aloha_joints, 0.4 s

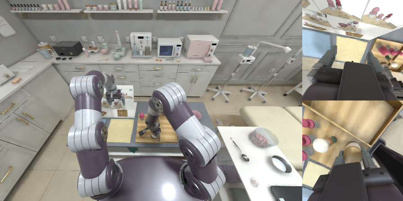R joints -36 31 20 117 -40 14 124, 345 -26 84, 11 -11 -99, -76 -65 -1, 52. L joints 9 38 9 80 0 53 -9, 529 265 204, 0 0 -100, 0 -100 0, 94. Torso joints 788. Base. Head 0 48. Camera 22 1 803, 67 0 -75, 0 -100 0
[0.160, 0.656, 0.156, 1.398, 0.000, 0.932, -0.161, 1.00, -0.625, 0.538, 0.344, 2.043, -0.699, 0.242, 2.169, 0.56, 0.788, 0.000, 0.000, 0.000, 0.001, 0.839]

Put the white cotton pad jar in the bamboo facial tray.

[0.160, 0.656, 0.156, 1.397, 0.000, 0.933, -0.161, 1.00, -0.625, 0.527, 0.375, 2.029, -0.740, 0.228, 2.211, 0.45, 0.788, 0.000, 0.000, 0.000, 0.001, 0.839]
